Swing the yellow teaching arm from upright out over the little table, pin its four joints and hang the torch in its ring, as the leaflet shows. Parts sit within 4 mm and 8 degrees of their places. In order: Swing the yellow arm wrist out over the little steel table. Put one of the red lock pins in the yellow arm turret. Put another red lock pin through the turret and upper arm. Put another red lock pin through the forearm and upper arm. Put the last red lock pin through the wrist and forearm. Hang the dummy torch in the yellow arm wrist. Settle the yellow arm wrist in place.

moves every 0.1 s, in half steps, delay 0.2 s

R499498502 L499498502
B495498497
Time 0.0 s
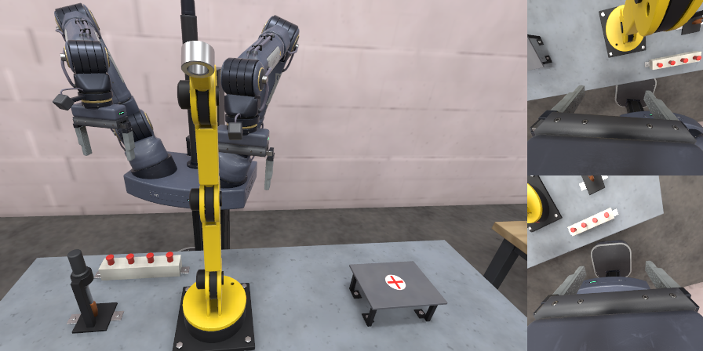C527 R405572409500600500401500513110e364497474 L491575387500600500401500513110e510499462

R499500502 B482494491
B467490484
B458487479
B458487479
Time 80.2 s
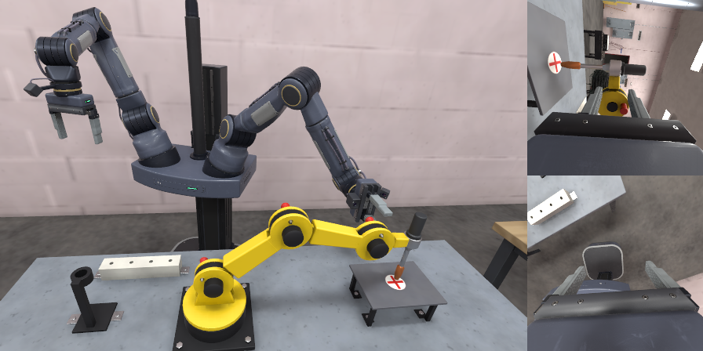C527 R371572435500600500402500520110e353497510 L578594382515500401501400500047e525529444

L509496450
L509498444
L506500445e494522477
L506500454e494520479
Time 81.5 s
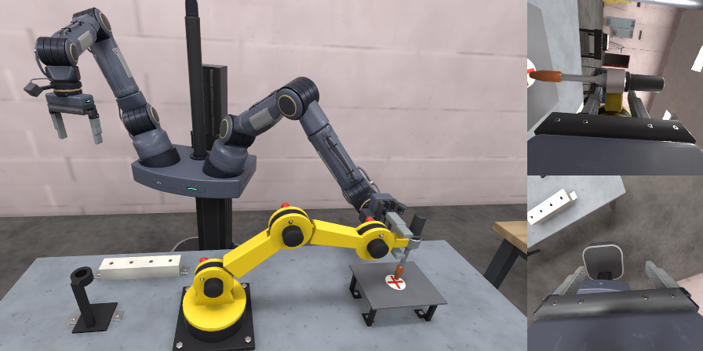C527 R371572435500600500402500520110e353498510 L581594363515500401501400500043e524534438

hold
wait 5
L497492501
L497490501499500497500
L497488501
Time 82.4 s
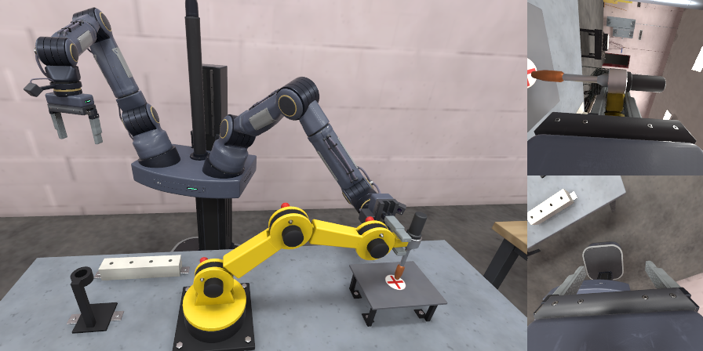C527 R371572435500600500402500520110e353498510 L581594363515500401501400500027e524534438

hold
L497490501
hold
hold
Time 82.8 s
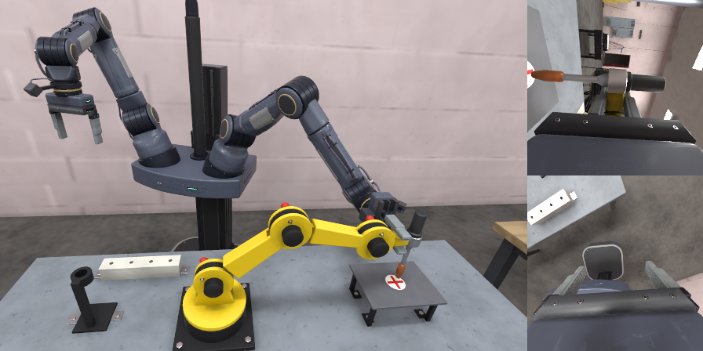C527 R371572435500600500402500520110e353498510 L581593363515500401499400500027e523534438

hold
hold
hold
L497496503500500500500
hold
hold
hold
L497498501500500500519
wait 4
L499498504
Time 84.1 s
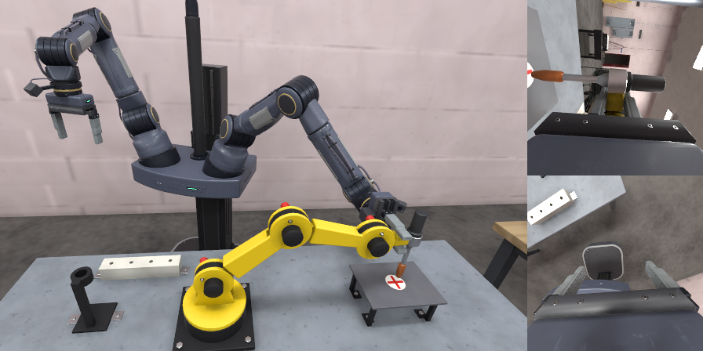C527 R371572435500600500402500520110e353498510 L581593363515500401499400500027e523533438

hold
hold
L497498510
L495496524
L491494543
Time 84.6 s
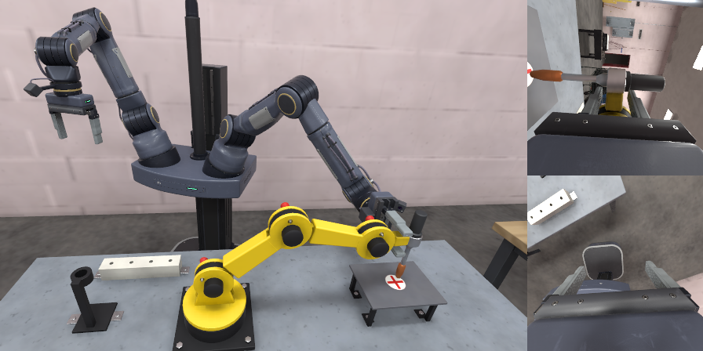C527 R371572435500600500402500520110e353498510 L580593363515500401499400500046e523533438

L489496568
L487498584
L487496590497500501500
L485496581e506486521
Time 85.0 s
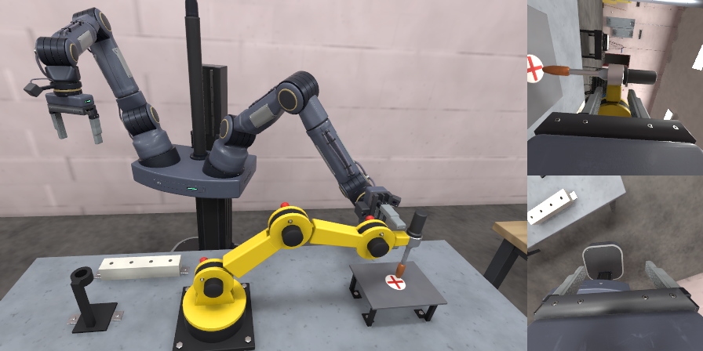C527 R371572435500600500402500520110e353498510 L579593374515500401499400499046e524529443

L490496566e504490514
L491498543
L495498522
hold
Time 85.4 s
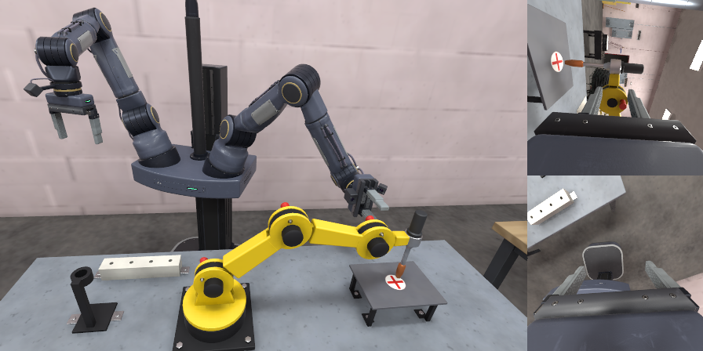C527 R371572435500600500402500520110e353498510 L576592389515500401500400500046e525527446

hold
hold
hold
hold
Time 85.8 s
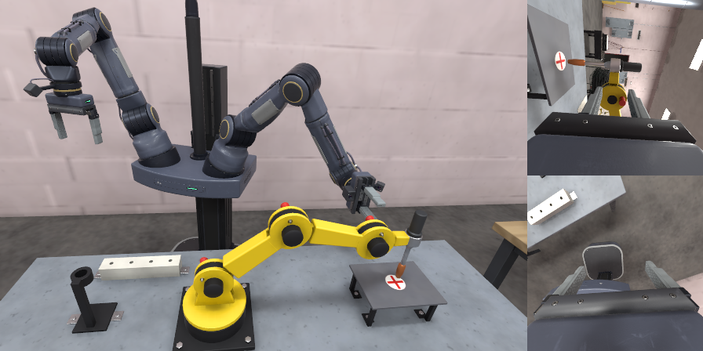C527 R371572435500600500402500520110e353498509 L576592390515500401500400500046e525527447

hold
hold
hold
hold
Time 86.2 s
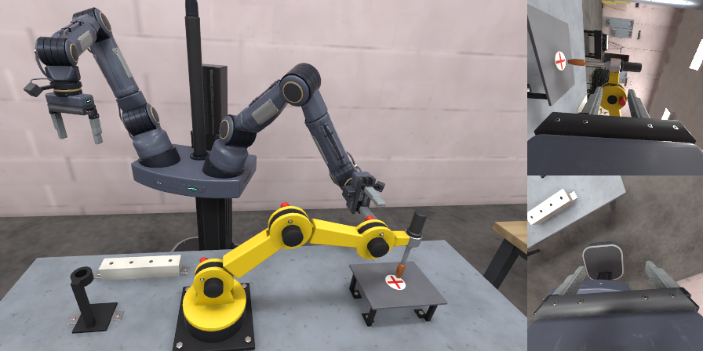C527 R371572435500600500402500520110e353498510 L576592390515500401500400500046e525527447

hold
hold
hold
hold
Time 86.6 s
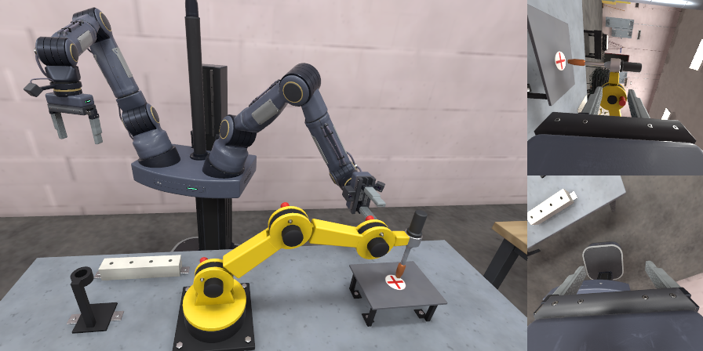C527 R371572435500600500402500520110e353498510 L576592390515500401500400500046e525527447

done
